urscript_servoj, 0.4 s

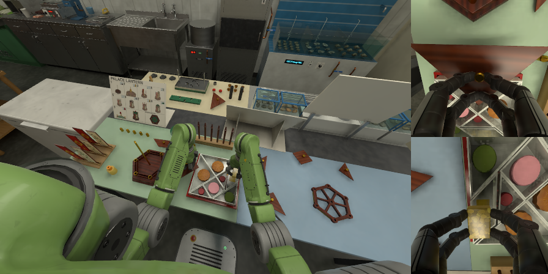R joints -21 -13 51 72 123 143 54, 450 -62 943, 0 -1 -100, 0 100 -1, 32, tips 18 -24 146, 18 24 146, -18 24 145, -18 -24 145. L joints -3 -35 75 68 127 139 -50, 423 180 965, 0 0 -100, 100 0 0, 9, tips 18 12 146, 18 -13 146, -18 -5 145, -18 5 145. Torso joints 811. Base. Camera 106 19 1650, 59 14 -79, 24 -97 0
servoj([-0.3582, -0.2285, 0.8960, 1.2569, 2.1428, 2.5028, 0.9375]) # right
rq_move(191) # right
set_thumb([0.018, -0.024, 0.146]) # right
set_index([0.018, 0.024, 0.146]) # right
set_middle([-0.018, 0.024, 0.145]) # right
set_ring([-0.018, -0.024, 0.145]) # right
servoj([-0.0513, -0.6103, 1.3134, 1.1933, 2.2170, 2.4242, -0.8720]) # left
rq_move(238) # left
set_thumb([0.018, 0.012, 0.146]) # left
set_index([0.018, -0.013, 0.146]) # left
set_middle([-0.018, -0.005, 0.145]) # left
set_ring([-0.018, 0.005, 0.145]) # left
set_torso([0.811])
set_base([0.000, 0.000, 0.0000])

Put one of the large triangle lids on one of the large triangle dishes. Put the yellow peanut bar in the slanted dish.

servoj([-0.3729, -0.1816, 0.7747, 1.2788, 2.2364, 2.3843, 1.0430]) # right
rq_move(222) # right
set_thumb([0.018, -0.007, 0.140]) # right
set_index([0.019, -0.002, 0.136]) # right
set_middle([-0.017, -0.002, 0.135]) # right
set_ring([-0.017, 0.003, 0.134]) # right
servoj([-0.0508, -0.6107, 1.3145, 1.1929, 2.2163, 2.4254, -0.8733]) # left
rq_move(255) # left
set_thumb([0.018, -0.019, 0.127]) # left
set_index([0.020, 0.029, 0.117]) # left
set_middle([-0.018, 0.034, 0.114]) # left
set_ring([-0.018, -0.034, 0.114]) # left
set_base([0.000, 0.000, 0.0001])
